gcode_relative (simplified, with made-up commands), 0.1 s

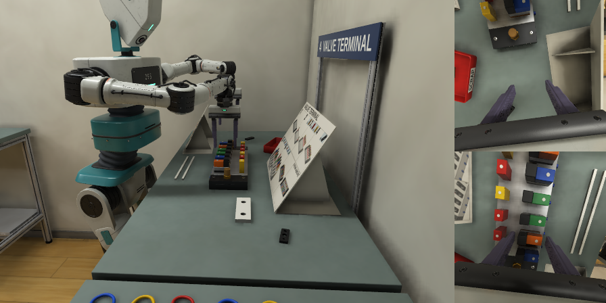R 411 128 83, 0 -1 -100, -98 -19 0, 72. L 365 361 126, 0 0 -100, -98 -19 0, 72. Base. Camera 731 -1028 454, -25 92 -32, 97 26 -1

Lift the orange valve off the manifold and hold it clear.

T1 G91 G1 X0.3 Y0.1 Z-6.8
